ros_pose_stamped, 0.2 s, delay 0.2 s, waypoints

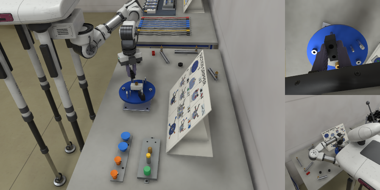R 494 -136 145, 0 0 -100, 92 40 0, 20. Base. Camera 607 -1133 820, -5 77 -63, 100 2 -5
pose: {position: {x: 0.4940, y: -0.1362, z: 0.1455}, orientation: {x: 0.550, y: 0.835, z: 0.002, w: 0.000}}
gripper: {position: 0.0195}
base: {forward: 0.0000, left: 0.0000, turn_left: 0.000}

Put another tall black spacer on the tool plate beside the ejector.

pose: {position: {x: 0.4940, y: -0.1362, z: 0.1435}, orientation: {x: 0.546, y: 0.838, z: 0.001, w: -0.001}}
gripper: {position: 0.0000}
base: {forward: -0.0001, left: 0.0001, turn_left: 0.000}
